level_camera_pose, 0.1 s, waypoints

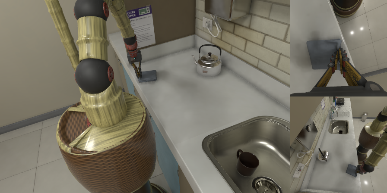R -148 721 1190, 5 100 -1, -100 5 2, 4. Camera 1654, -9 61 79, 99 15 0
R463680547505600499400505502004

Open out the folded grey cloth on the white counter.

R465679547488599500401488502000
